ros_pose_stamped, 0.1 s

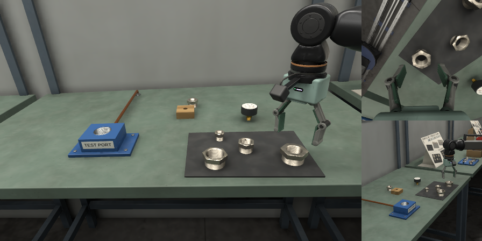R 816 -503 74, 0 0 -100, 68 -73 0, 74. Base. Camera 1031 -19 354, 8 -90 -44, -100 -6 -6
pose: {position: {x: 0.8165, y: -0.5035, z: 0.0744}, orientation: {x: -0.931, y: -0.366, z: 0.000, w: 0.002}}
gripper: {position: 0.0740}
base: {forward: 0.0000, left: 0.0000, turn_left: 0.000}

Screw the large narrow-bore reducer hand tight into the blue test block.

pose: {position: {x: 0.8175, y: -0.5018, z: 0.0634}, orientation: {x: -0.929, y: -0.370, z: -0.002, w: -0.001}}
